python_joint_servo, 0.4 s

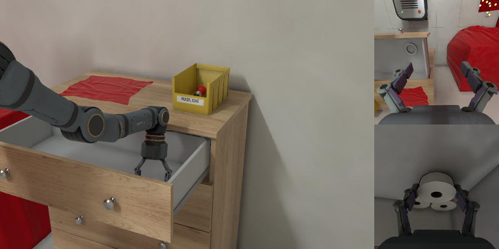R joints 42 11 37 0 -99 157, 522 -343 797, -34 -9 -94, 25 -97 0, 80. L joints 0 136 118 132 -70 21, 402 337 1184, 0 0 -100, 0 100 0, 106. Torso joints 770. Camera -483 -883 1512, 85 35 -40, 39 -92 2
right.servo_j([0.736, 0.187, 0.653, 0.002, -1.730, 2.744])
right.gripper.move(0.080)
left.servo_j([-0.006, 2.366, 2.062, 2.300, -1.221, 0.359])
left.gripper.move(0.106)
torso.move(0.770)

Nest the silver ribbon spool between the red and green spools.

right.servo_j([0.741, 0.185, 0.612, 0.000, -1.695, 2.745])
right.gripper.move(0.071)
